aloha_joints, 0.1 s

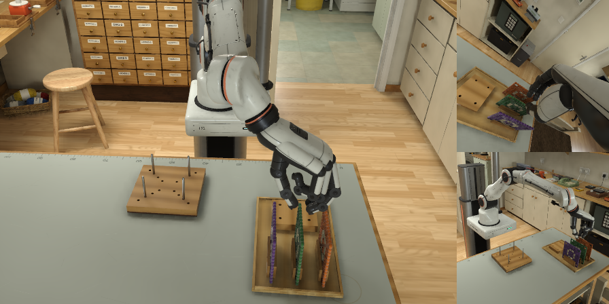R joints -4 42 56 15 83 -114, 770 183 182, 13 1 -99, 14 99 3, 14, tips 22 52 173, 33 86 176, 9 88 175, -14 57 91, -30 56 82. Torso joints 455. Base. Camera 1461 37 772, -83 0 -56, 0 100 1
[-0.064, 0.737, 0.978, 0.263, 1.455, -1.993, 0.10, 0.022, 0.052, 0.173, 0.033, 0.086, 0.176, 0.009, 0.088, 0.175, -0.014, 0.057, 0.091, -0.030, 0.056, 0.082, 0.455, 0.000, 0.000, 0.000]

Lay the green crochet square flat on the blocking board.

[-0.076, 0.789, 0.910, 0.216, 1.513, -2.030, 0.16, 0.022, 0.046, 0.176, 0.033, 0.090, 0.178, 0.009, 0.090, 0.177, -0.014, 0.058, 0.093, -0.030, 0.056, 0.084, 0.455, 0.000, 0.000, 0.000]
